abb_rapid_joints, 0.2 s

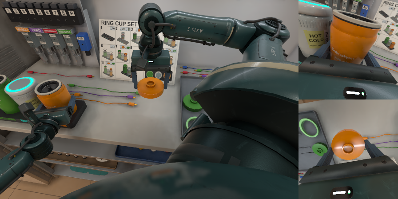R joints 87 83 -76 127 -84 99 -87, 334 -342 166, 0 0 -100, 75 66 0, 95. L joints 61 15 -90 82 -29 -34 -83, 602 -97 84, 81 -57 -14, -58 -82 0, 93. Torso joints 400. Base. Head -48 46. Camera 84 -60 479, 47 -52 -72, -74 -67 0
T_ROB_R: MoveAbsJ [86.7,82.7,-76.0,126.6,-84.0,99.0,-86.8], vmax, fine, tool0;
T_ROB_R: g_MoveTo 94.7;
T_ROB_L: MoveAbsJ [61.0,15.1,-89.8,82.5,-28.7,-34.4,-82.6], vmax, fine, tool0;
T_ROB_L: g_MoveTo 93.0;
Set_torso [399.7];
Set_base [0.0,0.0,0.0];
Set_head [-47.7,45.7];

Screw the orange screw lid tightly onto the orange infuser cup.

T_ROB_R: MoveAbsJ [90.0,69.1,-77.9,118.7,-84.2,100.8,-91.3], vmax, fine, tool0;
T_ROB_R: g_MoveTo 84.7;
T_ROB_L: MoveAbsJ [61.1,15.1,-90.0,82.4,-28.8,-34.2,-82.4], vmax, fine, tool0;
T_ROB_L: g_MoveTo 82.1;
Set_head [-47.6,45.7];
